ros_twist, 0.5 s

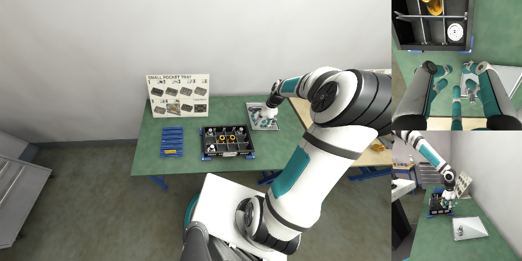R 589 13 147, -1 1 -100, 87 -50 -2, 40, tips 0 -28 147, 27 -8 146, 16 23 146, -16 22 146, -27 -9 146. Base. Camera 7 211 799, 50 19 -85, 35 -94 0

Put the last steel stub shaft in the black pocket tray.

twist: {linear: {x: 0.162, y: -0.157, z: -0.005}, angular: {x: -0.01, y: -0.02, z: -0.21}}
gripper: {position: 0.040}
thumb: {thumb_x: 0.000, thumb_y: 0.000, thumb_z: 0.000}
index: {index_x: 0.000, index_y: 0.000, index_z: 0.000}
middle: {middle_x: 0.000, middle_y: 0.000, middle_z: 0.000}
ring: {ring_x: 0.000, ring_y: 0.000, ring_z: 0.000}
little: {little_x: 0.000, little_y: 0.000, little_z: 0.000}
cmd_vel: {linear: {x: 0.000, y: 0.000}, angular: {z: 0.000}}
